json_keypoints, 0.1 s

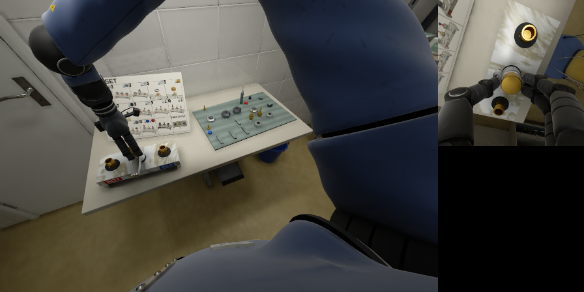R 587 200 130, 0 0 -100, -95 -32 0, 44, tips 0 -34 177, 15 32 178, -15 33 179. Base. Camera 130 -23 592, 62 -18 -77, -28 -96 0
{"arm": {"points": [587.4, 199.8, 249.9, 617.2, 210.0, 129.8, 556.9, 189.8, 130.0], "thumb": [0.0, -33.7, 176.9], "index": [15.2, 32.1, 178.1], "middle": [-15.2, 32.7, 178.6]}, "base": [0.0, 0.0, 0.000]}

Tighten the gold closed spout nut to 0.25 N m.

{"arm": {"points": [586.7, 199.9, 250.1, 609.0, 222.6, 130.1, 563.4, 178.2, 130.1], "thumb": [0.0, -33.1, 176.8], "index": [15.2, 32.5, 178.0]}}
